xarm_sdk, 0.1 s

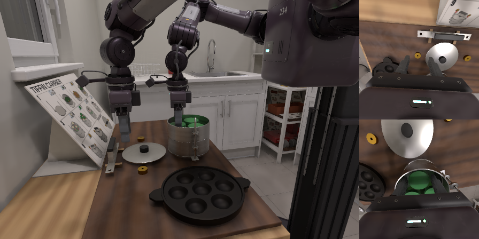R 438 5 888, 0 0 -100, 6 -100 0, 61. L 577 148 916, 0 0 -100, 18 -98 0, 50. Base. Camera 428 645 1115, 1 -95 -31, -100 0 -2
right.set_servo_cartesian([438.3, 5.0, 888.2, 180.0, 0.1, 3.2])
right.set_gripper_position(475)
left.set_servo_cartesian([576.6, 147.8, 915.7, -179.7, 0.0, 10.3])
left.set_gripper_position(388)
base.move(0.0, 0.0, 0.0)

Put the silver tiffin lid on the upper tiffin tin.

right.set_servo_cartesian([438.7, 5.4, 908.1, 179.9, 0.1, 3.2])
left.set_servo_cartesian([576.8, 147.9, 915.5, -179.8, 0.0, 10.4])
base.move(-0.1, 0.1, 0.0)
